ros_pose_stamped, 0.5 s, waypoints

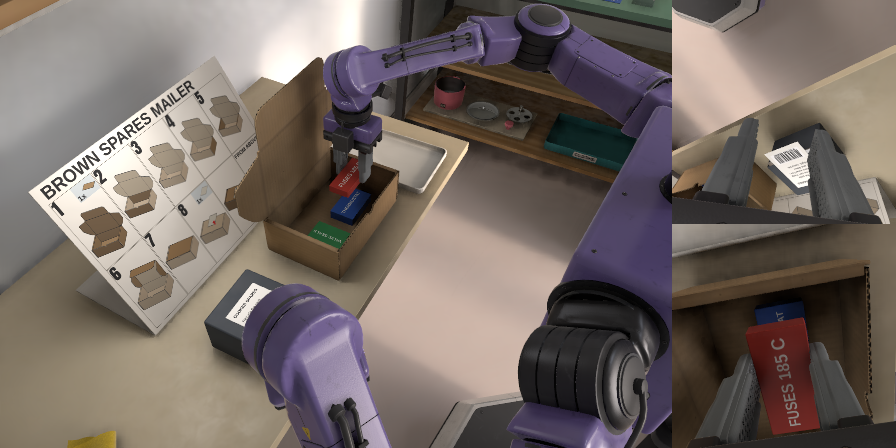R 553 -43 101, -1 -1 -100, -99 -11 1, 39. L 297 385 221, 16 -28 -95, 62 77 -12, 40. Base. Camera 105 604 794, 41 -54 -73, -81 -59 -2
right_pose: {position: {x: 0.5530, y: -0.0430, z: 0.1014}, orientation: {x: 0.746, y: -0.666, z: 0.001, w: 0.007}}
right_gripper: {position: 0.0389}
left_pose: {position: {x: 0.2970, y: 0.3849, z: 0.2210}, orientation: {x: 0.319, y: 0.934, z: -0.107, w: 0.121}}
left_gripper: {position: 0.0401}
base: {forward: 0.0000, left: 0.0000, turn_left: 0.000}

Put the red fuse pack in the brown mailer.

right_pose: {position: {x: 0.5520, y: -0.0428, z: 0.0395}, orientation: {x: 0.746, y: -0.666, z: -0.002, w: 0.004}}
right_gripper: {position: 0.0529}
left_pose: {position: {x: 0.2971, y: 0.3849, z: 0.2209}, orientation: {x: 0.319, y: 0.934, z: -0.107, w: 0.121}}
